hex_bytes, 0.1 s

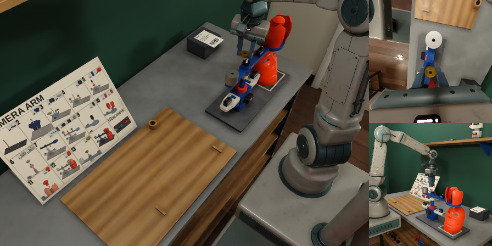R 204 665 835, 0 100 -1, -91 1 41, 28. Base. Camera 946, 0 78 63, 100 0 0

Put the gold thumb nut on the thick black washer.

802801806800800800FFB800800800
